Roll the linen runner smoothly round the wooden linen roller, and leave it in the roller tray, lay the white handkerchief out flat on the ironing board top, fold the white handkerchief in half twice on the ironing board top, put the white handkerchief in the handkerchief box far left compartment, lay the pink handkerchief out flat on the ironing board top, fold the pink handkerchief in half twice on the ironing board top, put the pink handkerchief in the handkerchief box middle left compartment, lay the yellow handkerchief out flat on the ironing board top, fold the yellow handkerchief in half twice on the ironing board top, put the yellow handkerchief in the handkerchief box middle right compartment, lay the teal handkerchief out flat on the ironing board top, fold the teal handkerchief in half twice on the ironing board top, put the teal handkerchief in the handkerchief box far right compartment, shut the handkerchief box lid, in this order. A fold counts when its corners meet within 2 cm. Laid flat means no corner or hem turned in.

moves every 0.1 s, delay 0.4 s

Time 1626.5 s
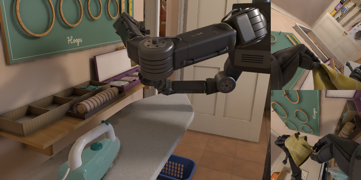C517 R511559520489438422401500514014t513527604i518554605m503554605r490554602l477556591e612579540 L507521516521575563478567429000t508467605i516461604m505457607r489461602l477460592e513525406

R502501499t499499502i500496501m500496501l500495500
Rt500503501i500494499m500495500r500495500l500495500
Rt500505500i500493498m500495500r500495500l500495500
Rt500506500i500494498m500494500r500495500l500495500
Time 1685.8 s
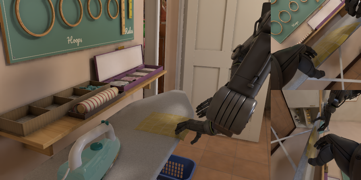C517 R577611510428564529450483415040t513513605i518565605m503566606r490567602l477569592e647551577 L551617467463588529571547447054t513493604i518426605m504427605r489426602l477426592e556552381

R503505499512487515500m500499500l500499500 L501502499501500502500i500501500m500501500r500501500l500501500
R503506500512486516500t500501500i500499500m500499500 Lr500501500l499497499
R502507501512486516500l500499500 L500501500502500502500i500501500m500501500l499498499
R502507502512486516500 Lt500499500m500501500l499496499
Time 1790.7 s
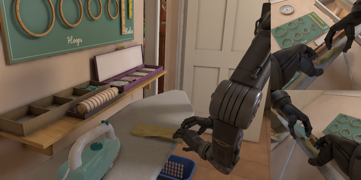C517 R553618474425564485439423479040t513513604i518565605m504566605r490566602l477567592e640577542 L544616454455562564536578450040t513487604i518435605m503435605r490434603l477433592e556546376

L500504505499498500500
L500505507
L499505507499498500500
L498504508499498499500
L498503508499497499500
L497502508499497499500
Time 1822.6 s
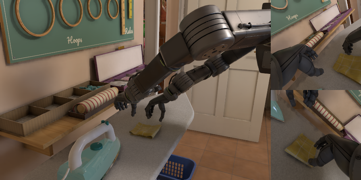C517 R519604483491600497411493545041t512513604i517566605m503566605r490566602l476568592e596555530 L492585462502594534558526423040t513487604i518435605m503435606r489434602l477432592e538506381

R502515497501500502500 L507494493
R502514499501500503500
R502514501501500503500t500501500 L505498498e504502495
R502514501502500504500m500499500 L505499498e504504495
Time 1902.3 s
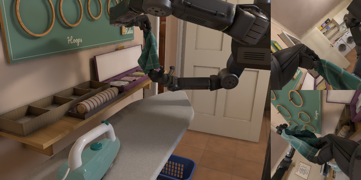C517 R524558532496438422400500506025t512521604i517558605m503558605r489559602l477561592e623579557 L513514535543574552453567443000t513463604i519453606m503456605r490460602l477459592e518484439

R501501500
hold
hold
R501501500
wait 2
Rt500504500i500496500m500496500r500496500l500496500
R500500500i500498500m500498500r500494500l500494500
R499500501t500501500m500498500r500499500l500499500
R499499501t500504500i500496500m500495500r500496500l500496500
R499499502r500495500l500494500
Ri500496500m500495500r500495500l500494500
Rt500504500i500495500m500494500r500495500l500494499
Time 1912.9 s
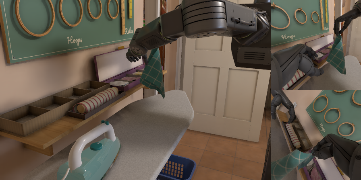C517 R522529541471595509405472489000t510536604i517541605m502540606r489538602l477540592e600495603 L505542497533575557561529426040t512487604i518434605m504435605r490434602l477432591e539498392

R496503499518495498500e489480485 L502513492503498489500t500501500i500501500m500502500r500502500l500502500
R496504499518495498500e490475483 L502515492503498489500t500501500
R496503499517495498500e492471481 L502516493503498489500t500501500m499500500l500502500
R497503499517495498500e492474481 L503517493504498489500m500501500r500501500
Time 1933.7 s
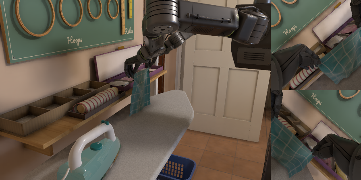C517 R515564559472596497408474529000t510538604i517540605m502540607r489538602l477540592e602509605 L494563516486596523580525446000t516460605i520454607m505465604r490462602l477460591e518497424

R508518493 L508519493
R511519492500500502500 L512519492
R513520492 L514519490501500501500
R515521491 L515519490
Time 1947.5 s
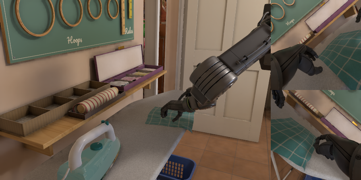C517 R566608539473596498408474528000t527565580i524592602m505533554r492531549l482531546e649554588 L535605490473592528577538448030t512482604i518439605m503440605r490439602l477438592e550538401

R460512515497499493500 L464508527
R467513512497499493500 L471509522
R475513509498500493500 L478510516
R484513505498500495500 L487510510
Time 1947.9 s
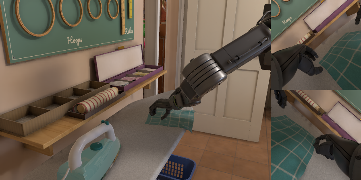C517 R553610544480598495406483528000t527565580i524592602m505533554r492531549l482531546e641551588 L523606498473592527577537448030t512482604i518439605m503440605r490439602l477438592e546537407

R493514501499500497500 L493511506
R498514500 L498513503
R500514499 L500513502
R500511500 L500510500
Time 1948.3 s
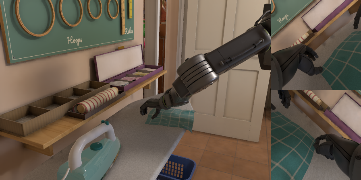C517 R543614548488599492404491528000t527565580i524592602m505533554r492531549l482531546e632549586 L514609505473592527577538448030t512482604i518439605m503440605r490439602l477438592e544538415

hold
hold
hold
L501501500
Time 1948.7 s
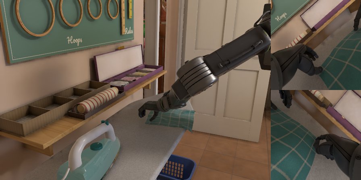C517 R542618548490599491404493528000t527565580i524592602m505533554r492531549l482531546e629550583 L512612506473592527577538448030t512482604i518439605m503440605r490439602l477438592e544541418

hold
Ri500501499
hold
Ri501500499
L501501500
hold
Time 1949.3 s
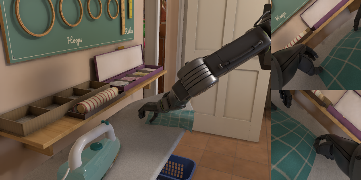C517 R542619548490599491404492528000t527565580i524593602m505533554r492531549l482531546e629550583 L512613506473592527577538448030t512482604i518439605m503440605r490439602l477438592e544541418

R501501499 L501502500
Ri500500501
R501502499 L500502500
Ri500499501 L500502500
hold
L499502500
R499501499i500498501 L496502501t500501501
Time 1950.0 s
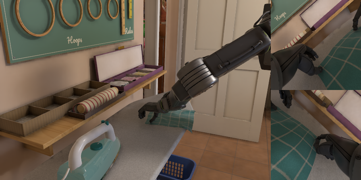C517 R542619548490599491404493528000t527565580i525593601m505533554r492531549l482531546e629550583 L512614506473592527577538448030t512482604i518439605m503440605r490439602l477438592e545542418

R498501499 L494501501
R497501498 L492501501
R497502498 L491501500
R497502498 L491500500
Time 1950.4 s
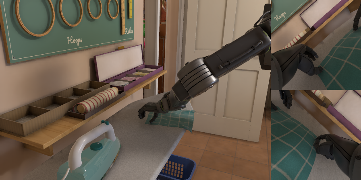C517 R542619548489599491404492528000t527565580i524593602m505533554r492531549l482531546e629551583 L512614506473592527577538448030t513482604i518439605m503440605r490439602l477438592e545542418

L491500500t499500500
R498501499 L491500500
R498501499 L492499500
R497501498i501500499 L492499500
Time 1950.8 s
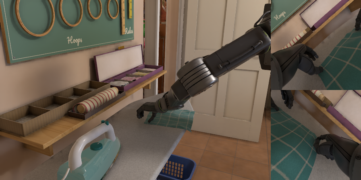C517 R541619548489599491404492528000t527565580i524592602m505533554r492531549l482531546e629551582 L510613506473592527577537448030t513482605i518439605m503440605r490439602l477438592e544541419

R497501498 L492499501
R497501498 L492500501
L492501501
R498501498i500501500 L492501501
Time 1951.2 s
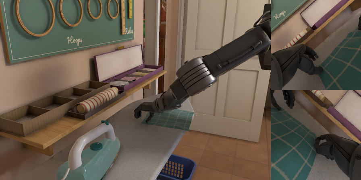C517 R540618547489599491404492528000t527565580i524591603m505533554r492531549l482531546e628551582 L507613506473592527577538448030t513482605i518439605m503440605r490439602l477438592e544541419

R498501498 L492502501
R497501498 L492502501
L492502502
R497500499 L491502501
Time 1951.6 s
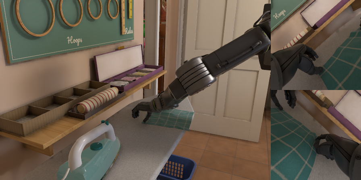C517 R539619547490599491404493528000t527565580i525592601m505533554r492531549l482531546e627551581 L504613507473592527577538448030t512482605i518439605m503440605r490439602l477438592e544541420

R498501499 L491501501
R497501499 L492500501
R497501498i500500501 L492500500
R497501498 L492499500
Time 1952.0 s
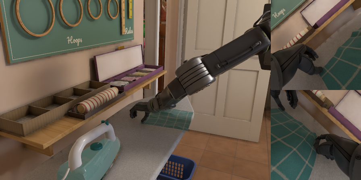C517 R538619546490599491404493528000t527565580i524592602m505533554r492531549l482531546e626551581 L502613507473592527577538448030t513482605i518439605m503440605r490439602l477438592e544541421

L494499500t500500499
hold
L498500500
Ri500501499
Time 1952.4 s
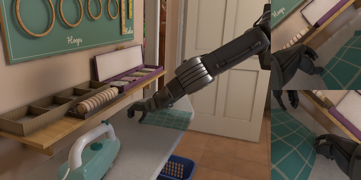C517 R537619546490599491404493528000t527565580i524593602m505533554r492531549l482531546e625551580 L499613508473592527577538448030t513482605i518439605m503440605r490439602l477438592e543541422

hold
Ri500500499
hold
Ri500499500 L502499500
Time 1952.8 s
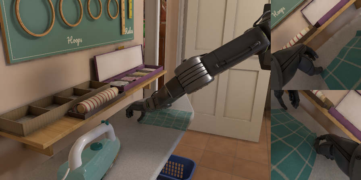C517 R537618546490599491404492528000t527565580i524593602m505533554r492531549l482531546e625551580 L498613508473592527577538448030t513482604i518439605m503440605r490439602l477438592e543541422

L503495499
L504493499500499500500
L505494499
L508496500
Ri501498501 L513498500
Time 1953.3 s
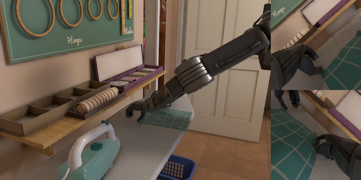C517 R537619546490599491404493528000t527565580i524593601m505533554r492531549l482531546e625551579 L497613508473592527577538448030t513482604i518439605m503440605r490439602l477438592e543541423

L517500499
L520501499
L517503499
L511505499
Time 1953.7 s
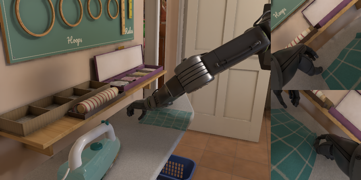C517 R537619546490599491404493528000t527565580i524593601m505533554r492531549l482531546e625551580 L499611507473592527577538449030t513482604i518439605m503440605r490439602l477438592e543540421

L506507500
Ri500498501 L503508500
L502508500
hold
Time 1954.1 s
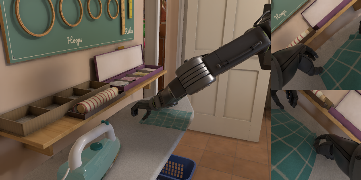C517 R537619546490599491404493528000t527565580i525593602m505533554r492531549l482531546e625551580 L504611507473592527577538449030t513482604i518439605m503440605r490439602l477438592e544540420

hold
hold
L501501500t500500501
hold
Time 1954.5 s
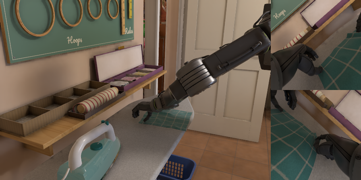C517 R537619546490599491404492528000t527565580i524592602m505533554r492531549l482531546e625551580 L505613507473592527577538449030t513482604i518439605m503440605r490439602l477438592e544542420

hold
Ri499498501
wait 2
L500502500
Lt500501500
hold
Ri500498500 L499502500
L497502500500500500500t500502500
L495502500
Ri500498501 L494502501
L493502501
L493502501
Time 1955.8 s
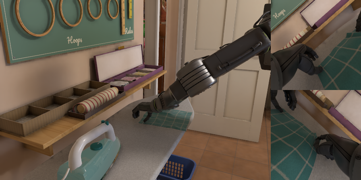C517 R537618546490599491404492528000t527565580i524592602m505533554r492531549l482531546e625551580 L505614507473592527577537449030t513482604i518439605m503440605r490439602l477438592e544542420

L493502500
L493502500t499500500
L493501500
L492502500t498499501
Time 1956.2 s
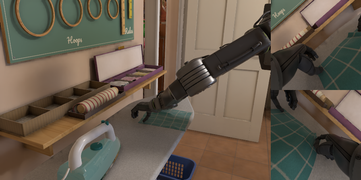C517 R537619546490599491404493528000t527565580i524592602m505533554r492531549l482531546e625551579 L504613508473593527577537449031t514483604i518439605m503440605r490439602l477438592e544542421

L492502500
L493502500
L494502500t497500500
Lt497500500
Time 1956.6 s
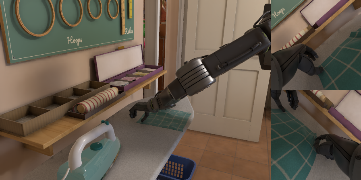C517 R537619546490599491404492528000t527565580i524592602m505533554r492531549l482531546e625551579 L502614508473593527577537448031t514483604i518439605m503440605r490439602l477438592e544542422

hold
hold
hold
Ri500499500 Lt497501499
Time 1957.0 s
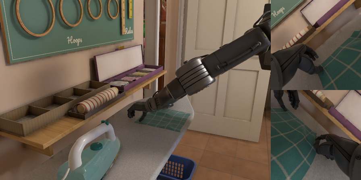C517 R537619546490599491404492528000t527565580i524592602m505533554r492531549l482531546e625551579 L499613508473593527577537448030t514482605i518439605m503440605r490439602l477438592e544542422

hold
R500502500 Lt498502499
R501501502 L500501499
R501501503
R502501504
R502502505
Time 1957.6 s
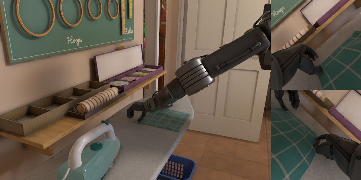C517 R537619546490599491404493528000t527565580i524592602m505533554r492531549l482531546e625551580 L499614508473593527577537449029t512481604i518439605m503440605r490439602l477438592e544542423

R502502505 Lt499502501
R502501505
Lt500503501
R501501502i498499501
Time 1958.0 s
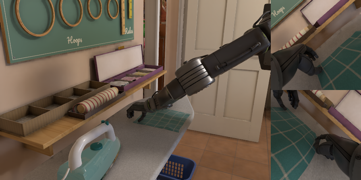C517 R537619547490599491404493528000t527565580i525592602m505533554r492531549l482531546e625551580 L499614508473592527577537449029t512481604i518439605m503440605r490439602l477438592e544542422

hold
hold
R501497500 L501497500
R501492500i497499501 L501492501
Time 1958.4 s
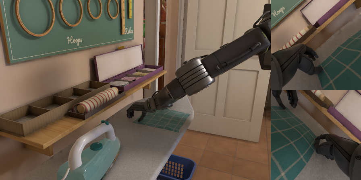C517 R537619548490599491404492528000t527565580i525592602m505533554r492531549l482531546e626551580 L499614508473592527577537449029t512481604i518439605m503440605r490439602l477438592e544542422

R501488499 L500488501t500503500
R502485498501500500500i499500500 L500485500t500502500i500498500m500498500r500498500l500498500
R505484497502500501500i501501499 L504485498t501500500
R508484495502500503500 L508486495t501501500i500497500m500497500r500497500l500497500
R513484492503500505500 L516487493t501501500m500497500r500497500l500497500
